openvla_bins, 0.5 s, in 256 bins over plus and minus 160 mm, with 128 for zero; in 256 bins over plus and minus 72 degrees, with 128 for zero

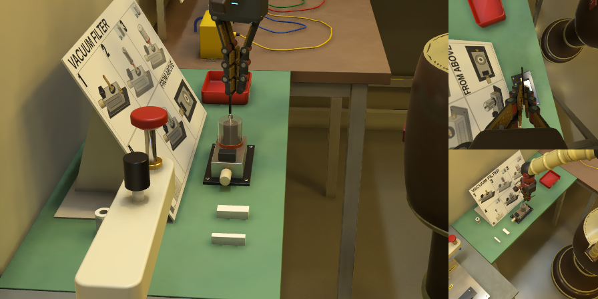R 22 -118 1316, -2 88 47, 94 18 -30, 3. Camera 616, -1 -90 -44

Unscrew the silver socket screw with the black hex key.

137 132 123 128 163 145 0
